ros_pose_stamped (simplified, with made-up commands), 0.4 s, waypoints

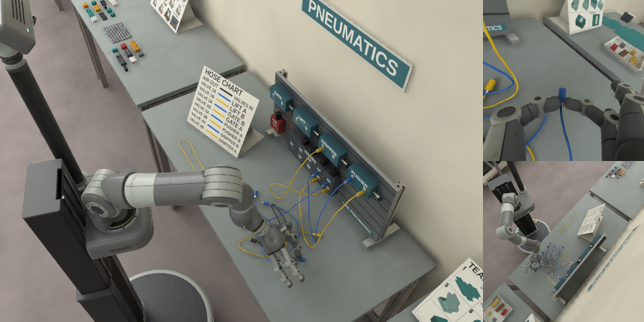R 643 -167 86, 62 -52 -59, -50 -84 22, 6, tips 0 -17 159, 30 95 176, 0 12 161, -30 95 176. Base. Camera 298 -835 1515, 14 63 -76, 97 -24 -2
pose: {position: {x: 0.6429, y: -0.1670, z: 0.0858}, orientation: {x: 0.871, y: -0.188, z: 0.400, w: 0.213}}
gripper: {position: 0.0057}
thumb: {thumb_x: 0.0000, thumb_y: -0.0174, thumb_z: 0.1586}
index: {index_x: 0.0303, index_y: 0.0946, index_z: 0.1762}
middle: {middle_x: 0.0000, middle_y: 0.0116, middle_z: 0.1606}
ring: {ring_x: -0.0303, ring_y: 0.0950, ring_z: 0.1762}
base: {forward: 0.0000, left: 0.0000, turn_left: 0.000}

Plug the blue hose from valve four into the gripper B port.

pose: {position: {x: 0.6874, y: -0.0673, z: 0.1399}, orientation: {x: 0.890, y: 0.012, z: 0.408, w: 0.202}}
gripper: {position: 0.0000}
thumb: {thumb_x: 0.0000, thumb_y: 0.0047, thumb_z: 0.1426}
index: {index_x: 0.0303, index_y: 0.0944, index_z: 0.1763}
middle: {middle_x: 0.0000, middle_y: -0.0204, middle_z: 0.1356}
ring: {ring_x: -0.0303, ring_y: 0.0949, ring_z: 0.1763}
